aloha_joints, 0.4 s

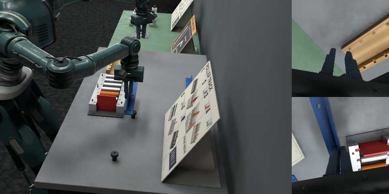R joints 81 39 -80 92 -96 95 -39, 498 -181 112, 0 0 -100, -100 -3 0, 4. L joints 87 67 -88 75 89 -89 -42, 487 487 112, 0 0 -100, -76 -64 0, 22. Torso joints 407. Base. Camera 634 -1520 858, -4 87 -49, 100 8 5
[1.521, 1.178, -1.537, 1.312, 1.557, -1.554, -0.736, 0.20, 1.421, 0.677, -1.400, 1.613, -1.682, 1.654, -0.674, 0.04, 0.407, 0.000, 0.000, 0.000]

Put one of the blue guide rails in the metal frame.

[1.534, 1.179, -1.533, 1.313, 1.558, -1.571, -0.736, 0.20, 1.453, 0.547, -1.430, 1.671, -1.660, 1.661, -0.476, 0.00, 0.400, 0.000, 0.000, 0.000]
